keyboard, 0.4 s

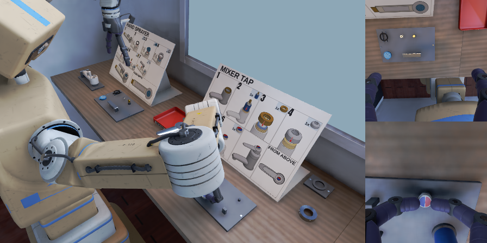R 68 660 477, 0 100 0, -64 0 77, 13, tips 0 -16 130, 0 13 130. L -248 407 929, 0 100 0, 64 0 -77, 126, tips 0 75 146, 0 -74 147. Base. Camera 677, 0 62 79, 100 0 0

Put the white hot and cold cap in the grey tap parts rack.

R> f1 z12 thumb 0 -14 3 index 0 16 4
